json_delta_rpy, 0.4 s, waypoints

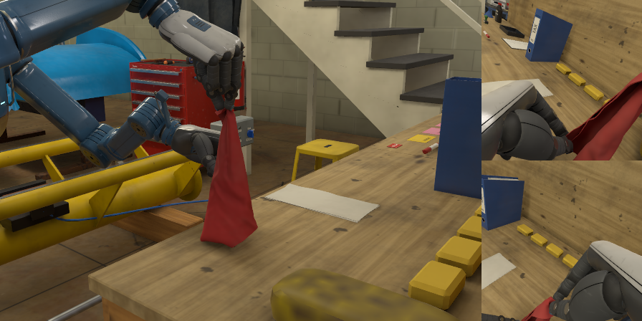R 757 -373 1180, 17 23 -96, 87 -49 4, 0, tips 22 55 178, 24 74 179, 9 64 89, -14 61 79, -31 60 72. L 775 -304 982, 28 -78 -57, -94 -34 1, 0, tips 21 -58 178, 24 -76 179, 9 -64 89, -15 -61 79, -31 -60 72. Camera 681 -1382 1345, 10 96 -28, 99 -11 -1

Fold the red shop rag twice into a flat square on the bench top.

{"right": {"position": {"x": 0.0, "y": 0.1, "z": 0.1}, "thumb": {"thumb_x": 0.0, "thumb_y": 13.2, "thumb_z": -4.0}, "index": {"index_x": 2.0, "index_y": -12.4, "index_z": -4.3}, "middle": {"middle_x": 0.0, "middle_y": 0.1, "middle_z": 0.0}, "ring": {"ring_x": -0.2, "ring_y": 0.4, "ring_z": -0.3}, "little": {"little_x": 0.6, "little_y": 0.0, "little_z": 0.1}}, "left": {"position": {"x": 0.1, "y": 0.1, "z": 0.1}, "thumb": {"thumb_x": 2.5, "thumb_y": -24.8, "thumb_z": -8.7}, "index": {"index_x": 2.8, "index_y": 22.1, "index_z": -8.5}, "middle": {"middle_x": 0.0, "middle_y": 0.1, "middle_z": 0.4}, "ring": {"ring_x": -0.3, "ring_y": 0.2, "ring_z": 0.2}, "little": {"little_x": 0.7, "little_y": 0.4, "little_z": 0.8}}}
